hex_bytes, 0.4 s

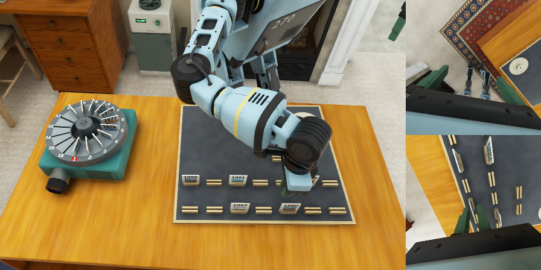R 209 692 357, 0 100 1, 3 -1 100, 18. L 606 534 801, 0 100 0, -83 0 -56, 110. Base. Camera 818, 0 80 60, 100 0 0

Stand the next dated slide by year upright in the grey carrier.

6E87929A78007FD796D68800800800800800800000800800800
